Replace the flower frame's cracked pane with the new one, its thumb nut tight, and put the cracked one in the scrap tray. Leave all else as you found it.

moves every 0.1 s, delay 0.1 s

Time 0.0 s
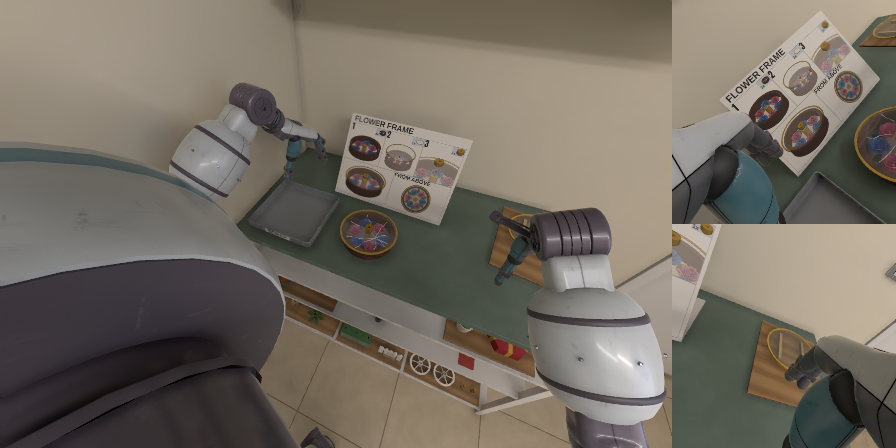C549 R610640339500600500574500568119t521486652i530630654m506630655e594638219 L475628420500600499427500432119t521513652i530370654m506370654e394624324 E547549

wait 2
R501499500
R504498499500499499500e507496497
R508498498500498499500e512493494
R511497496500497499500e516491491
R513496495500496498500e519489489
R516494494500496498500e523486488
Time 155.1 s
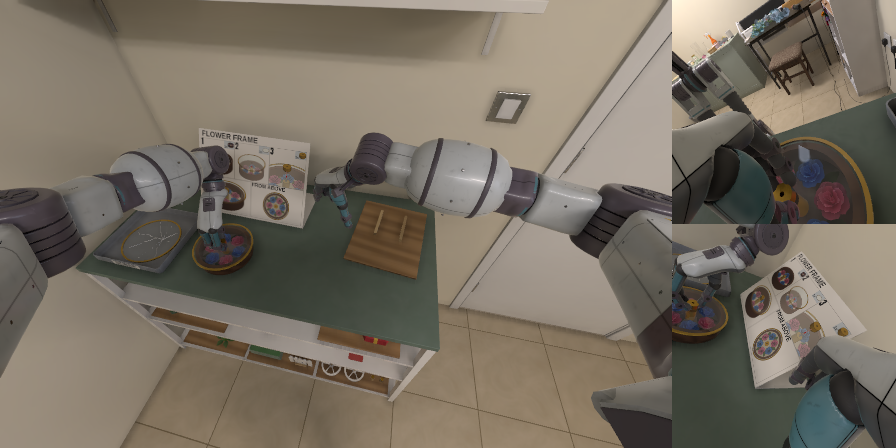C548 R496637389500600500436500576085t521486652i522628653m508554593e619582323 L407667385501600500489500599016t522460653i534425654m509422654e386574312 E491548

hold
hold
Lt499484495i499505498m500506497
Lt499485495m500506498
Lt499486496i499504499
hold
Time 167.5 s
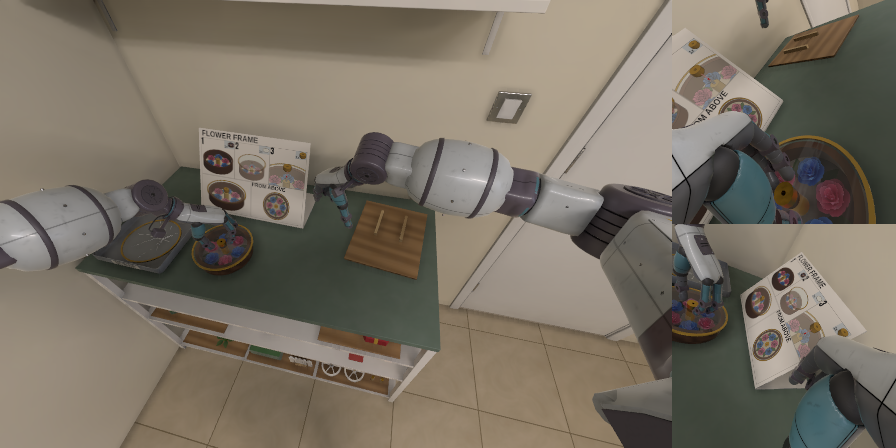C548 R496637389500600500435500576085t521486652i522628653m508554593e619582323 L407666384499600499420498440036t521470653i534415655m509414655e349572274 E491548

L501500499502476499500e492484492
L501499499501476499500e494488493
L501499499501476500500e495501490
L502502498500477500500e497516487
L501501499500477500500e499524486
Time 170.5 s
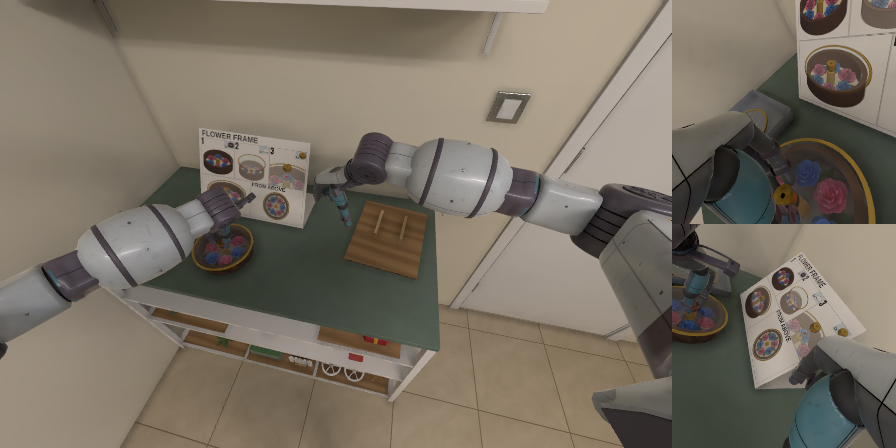C548 R496637389500600500436500576085t521486652i522628653m508554593e619582323 L407667384500600500584500446020t521463653i534423655m509422654e361596277 E491548

Lt501486496i499508497m500505497
Lt502482495i499509497m500507497
L500499500500501500500
L499500500500516500500i498509498m500506498
L499500500500537500500t501488497i498507498m500505499e474481477
L499500499500551500500t501487496m500505498
L499500498500555499500t501485496i499508498m500506498
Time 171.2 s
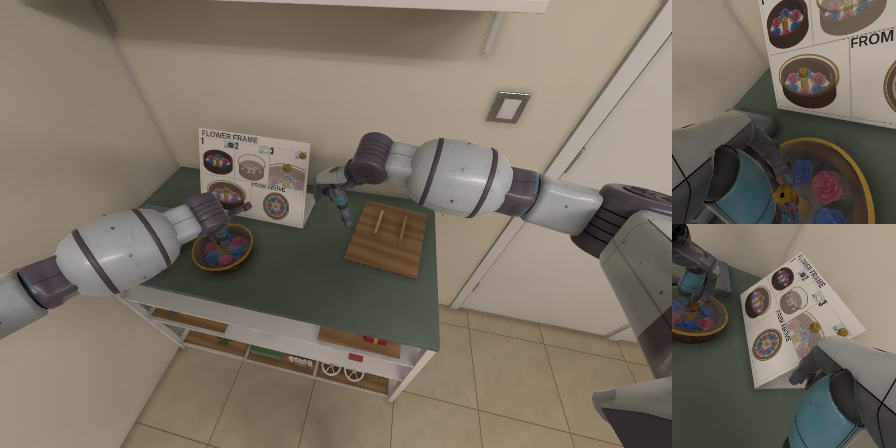C548 R496637389500600500436500576085t521486652i522628653m508554593e619582323 L407667384499600500561500421017t522462653i533425654m509424654e356592273 E491548

L499500498500550498500t501483495i499509497e476474476
L499500499500542498500t500482495m500507497
L499500499500537498500t500484495
L499500499500533498500e491476501
L499500499500529499500t500485496m500506498e494470509
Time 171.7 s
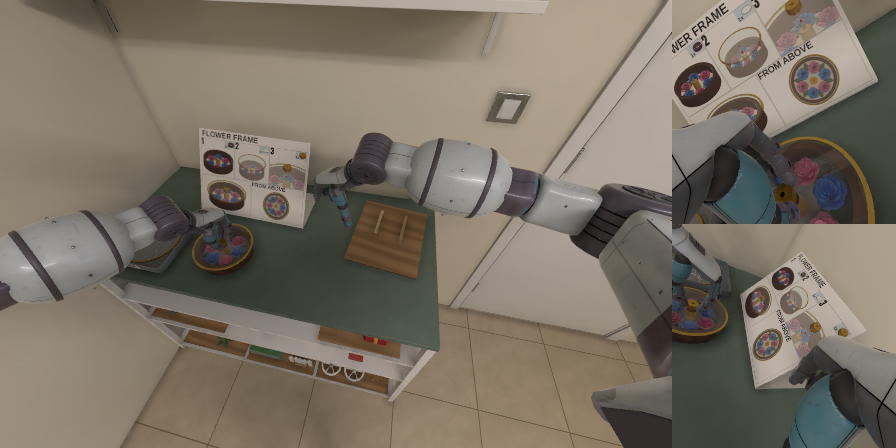C548 R496637389500600500436500576085t521486652i522628653m508554593e619582323 L407667384499600500484500401017t523461653i534425654m509423654e346580264 E491548

L499500500500526499500t500486496i498508498e497472512
L499500500500524499500e500477512
L498500500499524499500
L498500500499524500500t499487496
L498501500499525500500t499489497m500505498
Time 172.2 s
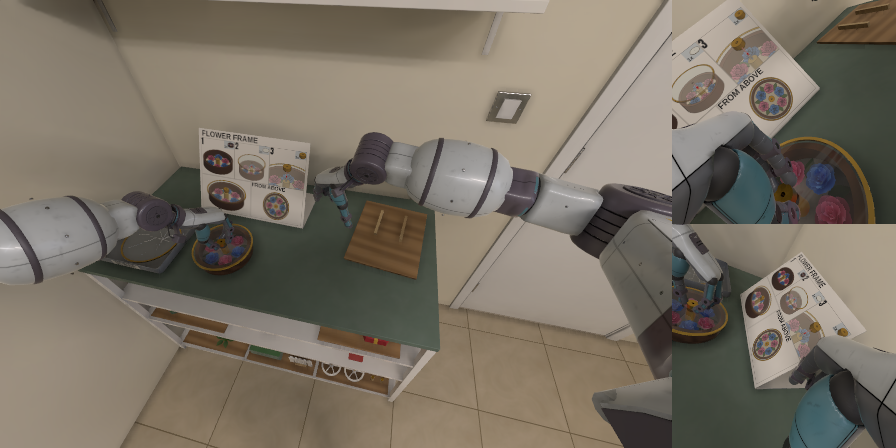C548 R496637389500600500436500576085t521486652i522628653m508554593e619582323 L407667384500600500441500419017t523461653i534424655m509423654e345568269 E491548

L498501500499525500500i499507497
L498501500499525500500t498491497
L499501500499530500500i499507498m500504498e514512517
L499501501499536500500t499489497m500505498
L499501501499541500500t500484495i498510497m500508497
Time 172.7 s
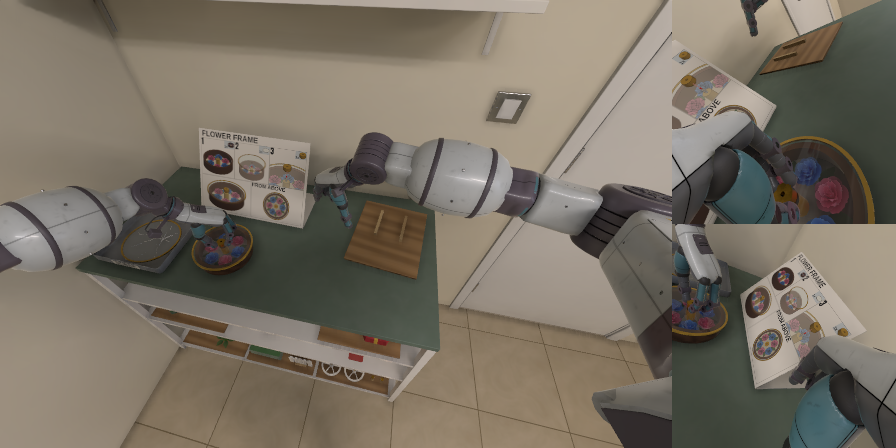C548 R496637389500600500436500576085t521486652i522628653m508554593e619582323 L407667384500600501409500458017t522461652i534424654m509423654e349574274 E491548

L500501501498547500500t500483495e532508541
L500501501498552501500t500484495
L500501501498555502500t500485495
L500501501498556502500e549497549
L500500500498556502500
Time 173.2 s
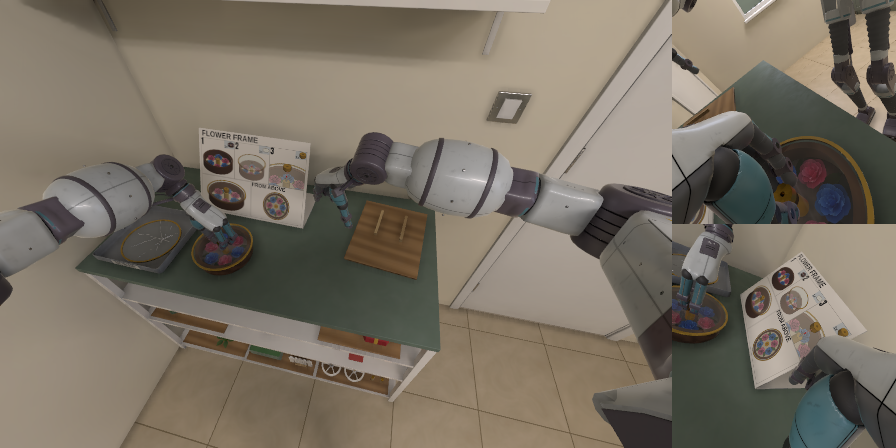C548 R496637389500600500436500576085t521486652i522628653m508554593e619582323 L407667384501600501411500545017t522461652i534425654m509423654e366578293 E491548

L501500500498556502500e544492538
L501500501498556502500
L501499501499553502500t501482495e528489523
L501500500499534502500
L500500500
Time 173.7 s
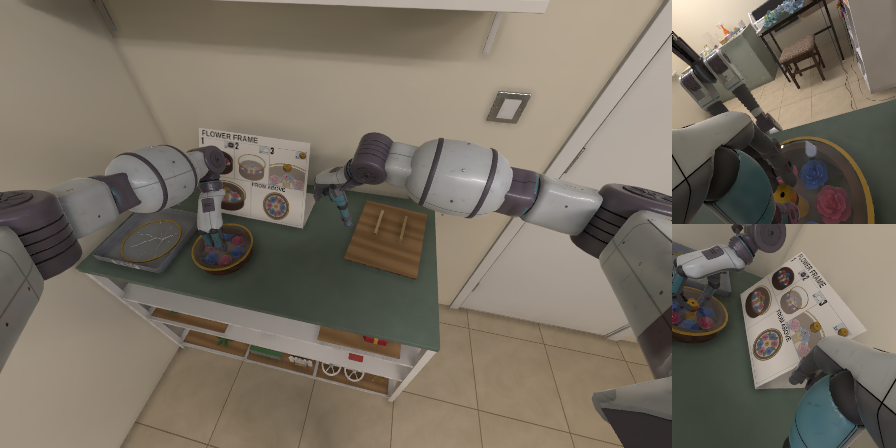C548 R496637389500600500436500576085t521486652i522628653m508554593e619582323 L407667384501600501486500599017t522461652i534425654m509424654e385575310 E491548

hold
Lt499489497i498506498m500504498
Lt499490497i498505498
Lt499491498m500504499
hold
Lt500489497
L500500500
Lt500492498i499504499m500503499
Lt500498500i500501500m500501500
Lt500501500i500499500m500499500
Lt500501500
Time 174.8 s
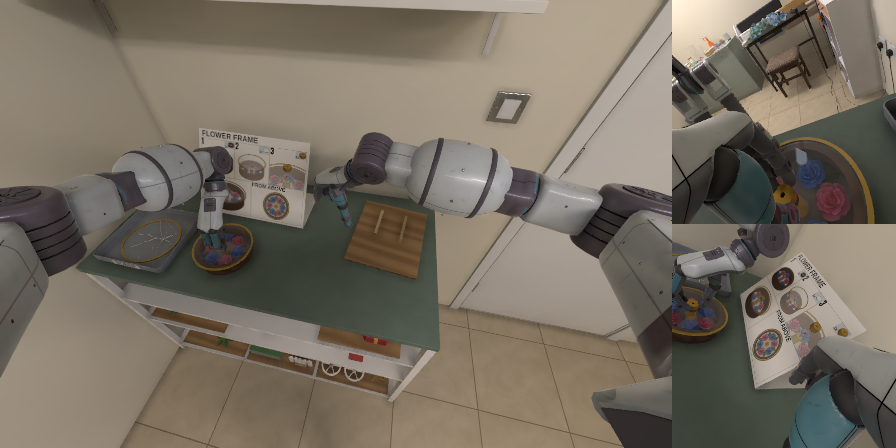C548 R496637389500600500436500576085t521486652i522628653m508554593e619582323 L408667384500600500490500599020t522463653i534424654m509423654e386574312 E491548

Lt500501500i500499500m500499500
Lt500501500i500499500m500499500
Lt500503500i500496500m500496500
Lt500507500i500491500m500492500
Lt500506500m500492500
Lt500503500i500495500m500496500
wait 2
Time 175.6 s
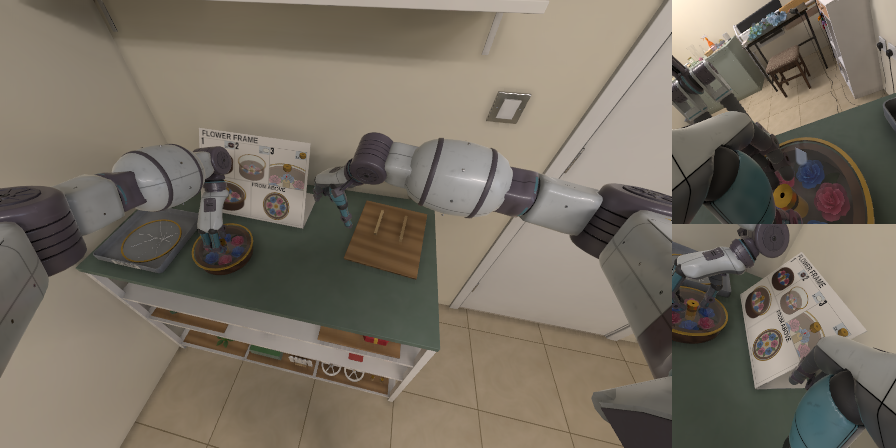C548 R496637389500600500435500576085t521486652i522628653m508554593e619582323 L408667384500600500490500599036t521470653i534414654m509414654e386574312 E491548

L500500500500495500500
L500500500500476500500
L499500499501456500500e481508485
L498500499501446500500
L498500499501444499500e461506469
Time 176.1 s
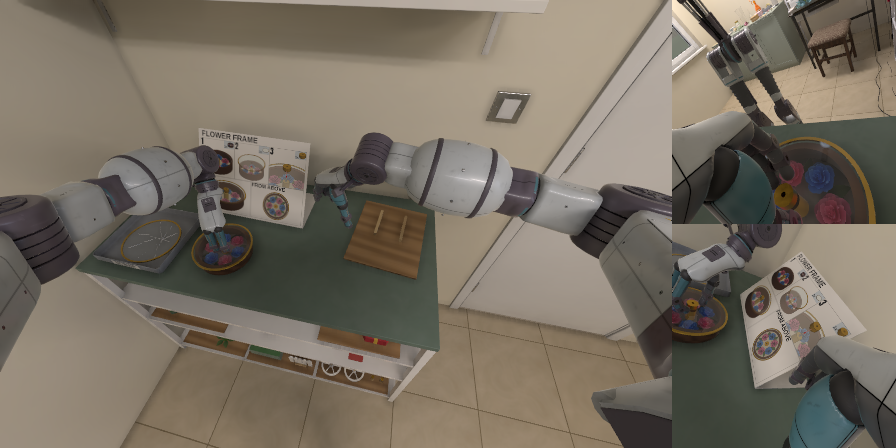C548 R496637389500600500436500576085t521486652i522628653m508554593e619582323 L407667384499600500450499586035t521470653i534414654m509414654e383576309 E491548

L499501499501444498500
L500500499501444498500e453503455
L500499500502444498500
L500499500502446498500e456497450
L500500499502450498500
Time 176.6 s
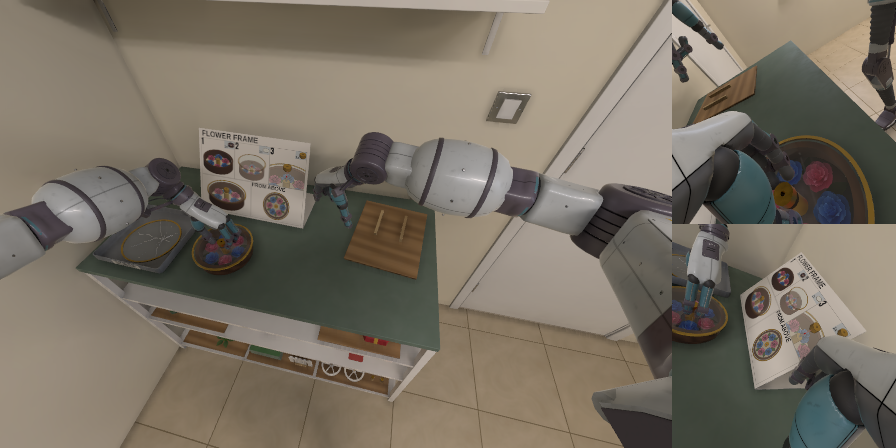C548 R496637389500600500436500576085t521486652i522628653m508554593e619582323 L407667384498600499400498503035t521470653i534414654m509414654e362578290 E491548

L500499499503454498500e469486463
L500499499503461498500
L500499499502469499500e483482481
L501501499502474499500
L501500500502475499500
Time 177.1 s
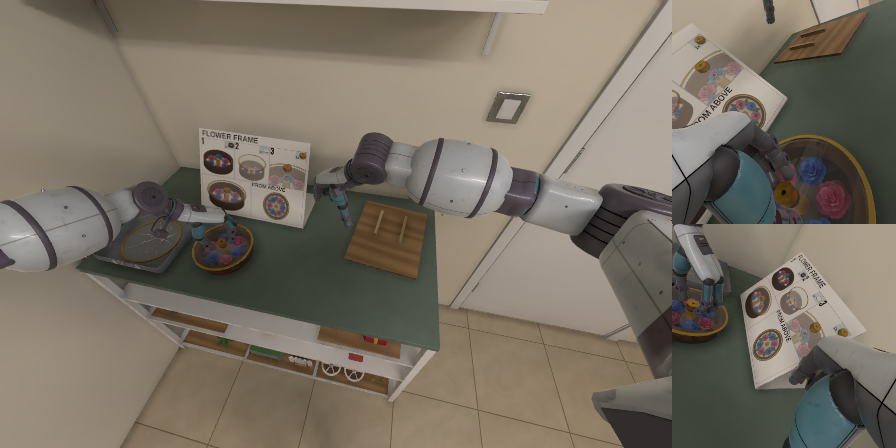C548 R496637389500600500435500576085t521486652i522628653m508554593e619582323 L407667384499600499423498436035t521470653i534414654m509414654e348571274 E491548

L501499499501476499500
L502499499501477499500e495493493
L502500499501477500500e496506490
L501500499501477500500e497518487
L501501499500477500500e499525486
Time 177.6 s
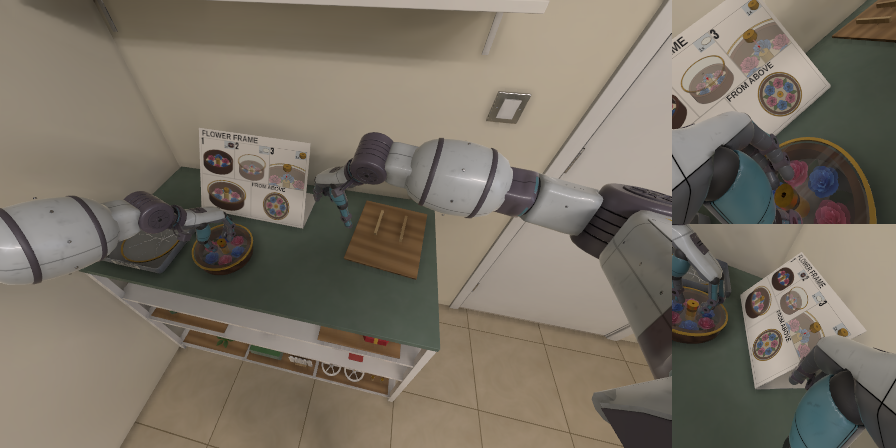C548 R496637389500600500435500576085t521486652i522628653m508554593e619582323 L407667384500600499458500409035t521470653i534414654m509414654e345567269 E491548

L501500500500475501500e503531487
L501500501501470501500
L500500501501465501500
L500500501501461501500
L501500501500453501500
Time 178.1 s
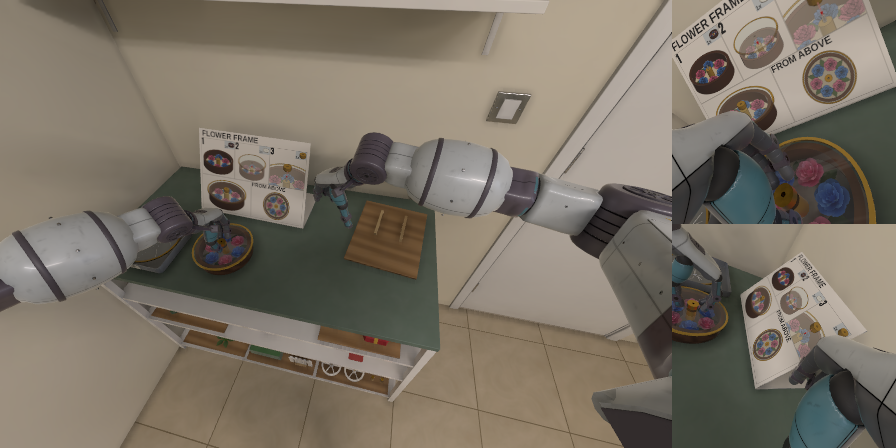C548 R496637389500600500435500576085t521486652i522628653m508554593e619582323 L407667384501600500511499401035t521470653i534414654m509414654e346580264 E491548

L501501501500447502500e526527526
L501501501500445502500
L501500501500453502500
L501500500499474502500e521512521
hold
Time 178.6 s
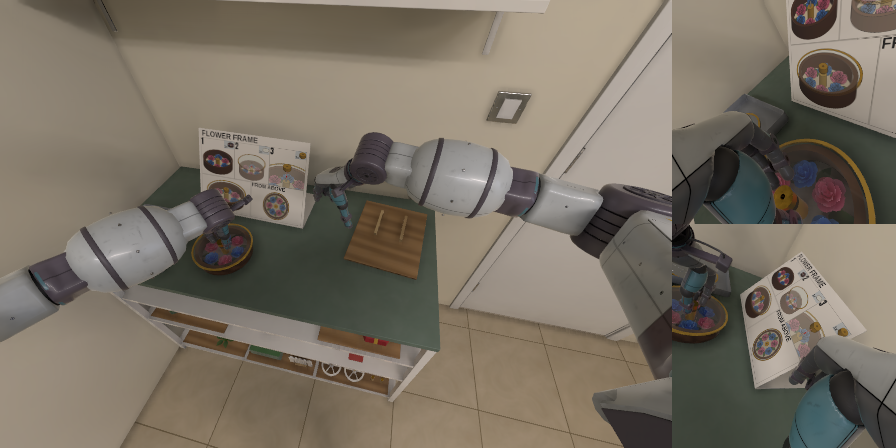C548 R496637389500600500436500576085t521486652i522628653m508554593e619582323 L407667384502600501583499444035t521470653i534414654m509414654e359594275 E491548

L499499499499499502500
L500501498
hold
hold
hold
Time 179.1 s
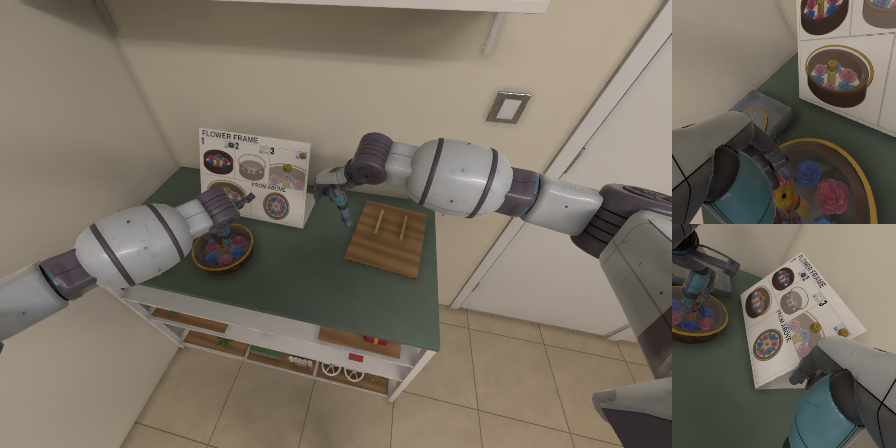C548 R496637389500600500435500576085t521486652i522628653m508554593e619582323 L407667384500600500584500446035t521470653i534414654m509414654e361594277 E491548

hold
L500501501
hold
hold
hold
hold
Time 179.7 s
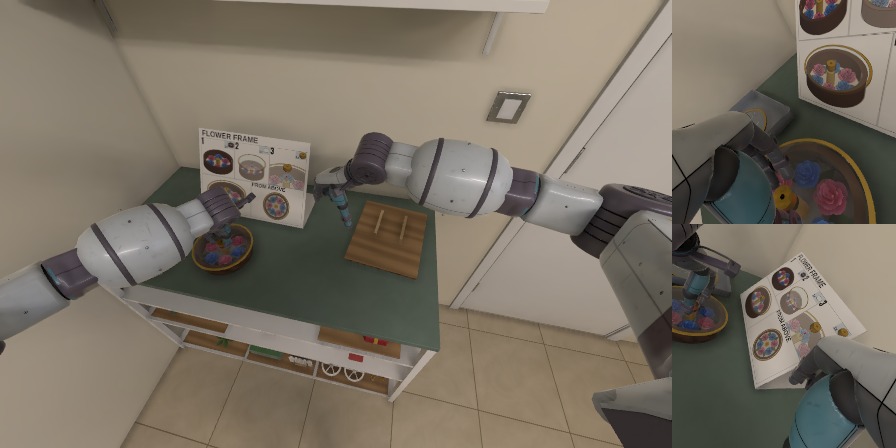C548 R496637389500600500436500576085t521486652i522628653m508554593e619582323 L407667384500600500584500446035t521470653i534414654m509414654e361594278 E491548

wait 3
L500500499t500497500i500502500m500502500
Lt500494500i500505500m500505500
L501500499i500508500m500508500
Lt500495500i500504500m500504500
Lt500496500i500504500m500504500
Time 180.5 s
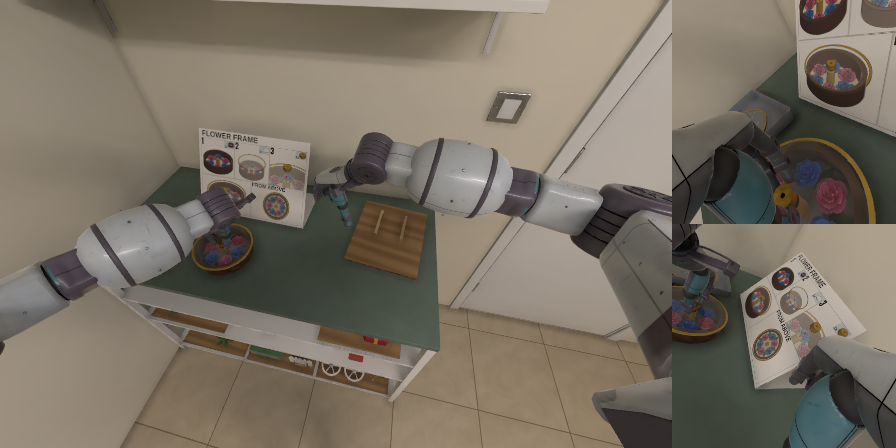C548 R496637389500600500435500576085t521486652i522628653m508554593e619582323 L407667384500600500584500446024t522465653i534420654m509420654e361595277 E491548

Lt500496500i500503500m500503500
Lt500494498i499503499m500502499
L499500500500504500500t501488496i499505498m500505498
L500500500500522500500t502483495i498507498m499507497
L500500499500542500500i499507498e472479474
L499499499500553499500t501482495i499507498m500507497
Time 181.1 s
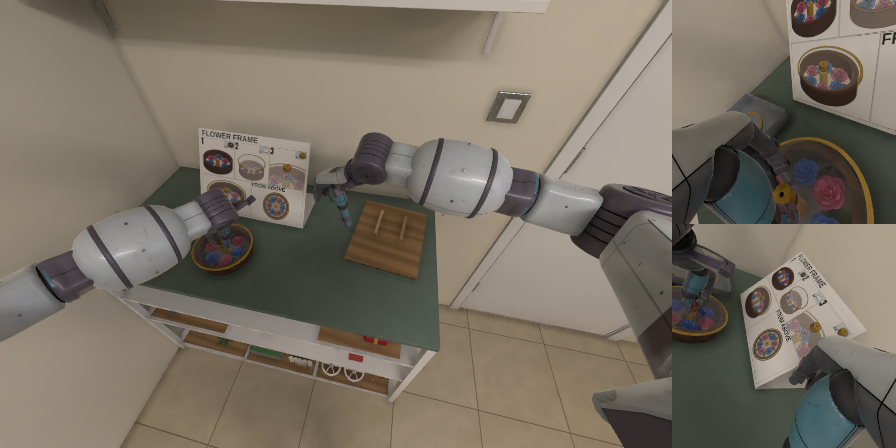C548 R496637389500600500435500576085t521486652i522628653m508554593e619582323 L407667384500600500577500436018t522461652i533424654m509423654e358593275 E491548

L499499499500555499500
L499499500500548499500t500482495i499509498m500509497e478475480
L499500500500541498500
L500500500500537498500
L500499500501532498500e493476502
